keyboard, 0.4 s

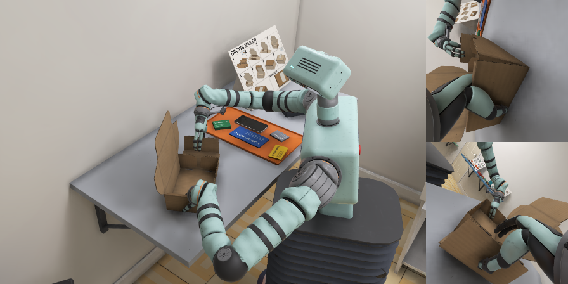R -45 1008 1372, -6 95 -32, -22 -32 -92, 60, tips 13 1 104, 18 73 106, 4 73 106. L -92 1080 1108, -50 86 5, -8 2 -100, 4, tips 12 -24 104, 20 -40 105, 4 -42 105. Base. Camera 1098, 0 59 81, 100 0 0

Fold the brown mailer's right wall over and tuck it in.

R> f16 w4 k10 j3 z21 thumb 0 -5 0 index 0 10 -2 middle 0 10 -1 L> x4
